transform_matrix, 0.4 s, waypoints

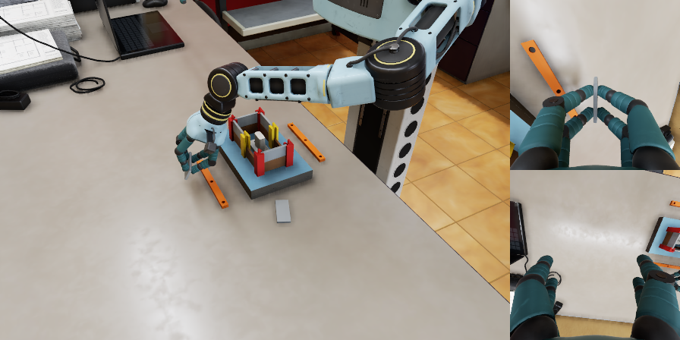R 382 -360 313, 0 0 -100, 0 100 0, 112, tips 19 -66 131, 19 66 131, -19 66 131, -19 -66 131. L 580 14 77, 38 -25 -89, 78 -43 45, 1, tips 19 9 130, 19 -8 131, -19 -8 131, -19 9 131. Camera 869 690 680, -42 -62 -66, -82 58 -2
right matrix: -1.000 0.001 0.000 0.382 0.001 1.000 0.000 -0.360 0.000 0.000 -1.000 0.313; gripper: 0.112; thumb: 0.019 -0.066 0.131; index: 0.019 0.066 0.131; middle: -0.019 0.066 0.131; ring: -0.019 -0.066 0.131
left matrix: 0.497 0.780 0.380 0.580 0.867 -0.433 -0.245 0.014 -0.027 0.451 -0.892 0.077; gripper: 0.001; thumb: 0.019 0.009 0.130; index: 0.019 -0.008 0.131; middle: -0.019 -0.008 0.131; ring: -0.019 0.009 0.131

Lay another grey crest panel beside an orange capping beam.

left matrix: 0.572 0.676 0.465 0.606 0.820 -0.467 -0.330 0.006 -0.005 0.570 -0.822 0.026; gripper: 0.000; thumb: 0.019 0.000 0.126; index: 0.019 0.007 0.124; middle: -0.019 0.008 0.124; ring: -0.019 -0.007 0.123
